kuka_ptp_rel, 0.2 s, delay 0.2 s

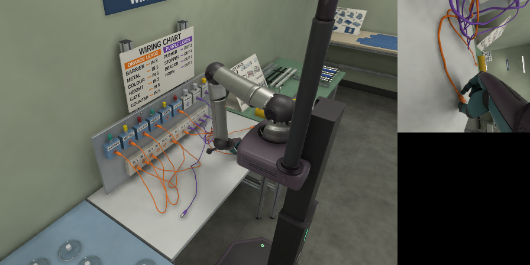R joints 14 85 1 104 74 -56 -35, 320 -226 12, -46 -36 -81, 52 -85 8, 9, tips 11 30 124, 15 64 126, 6 43 74, -10 40 66, -21 39 59. Torso joints 931. Base. Camera -252 930 1055, 49 -66 -58, -81 -59 0

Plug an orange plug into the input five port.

PTP_REL {A1 -0.04, A2 -0.02, A3 0.03, A4 0.09, A5 0.01, A6 -0.04, A7 0.07}
GRIP(0.0)
SET_thumb({thumb_x -1.0, thumb_y 0.9, thumb_z 0.3})
SET_index({index_x 0.0, index_y -1.5, index_z 0.2})
